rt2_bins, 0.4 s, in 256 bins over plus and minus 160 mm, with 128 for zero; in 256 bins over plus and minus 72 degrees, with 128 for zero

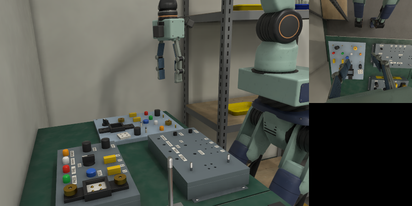R 382 -101 194, -1 0 -100, -30 95 1, 77. Base. Camera 713 704 348, -31 -91 -28, -94 33 -3

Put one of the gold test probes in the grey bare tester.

0 119 132 71 128 128 154 225 128 128 128
